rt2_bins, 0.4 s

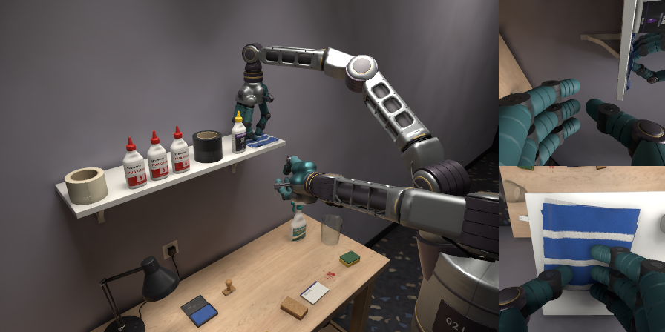R 135 -983 1601, -1 0 -100, 100 0 -1, 28, tips 0 -29 232, 37 25 234, 0 27 234, -37 26 234. L 218 -686 1507, -39 -86 -34, -15 -31 94, 8, tips 0 21 232, 37 -15 235, 0 -15 235, -37 -15 235. Camera 1111 103 2103, -60 -68 -42, -75 66 -1

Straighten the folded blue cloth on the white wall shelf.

0 128 152 129 128 128 128 219 128 128 128 128 129 128 128 127 129 128 128 128 128 129 128 128 128 128 246 128 128 128 128 128 128 128 128 128 128 128 128
